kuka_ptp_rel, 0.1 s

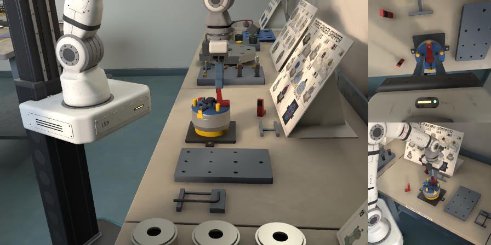R joints -15 16 118 0 46 -11, 479 115 156, -1 -1 -100, 45 -89 0, 24. Torso joints 524. Base. Camera 981 -771 468, -53 75 -39, 83 56 -5

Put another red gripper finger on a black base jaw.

PTP_REL {A1 -0.65, A2 -1.17, A3 0.10, A4 0.03, A5 1.07, A6 2.53}
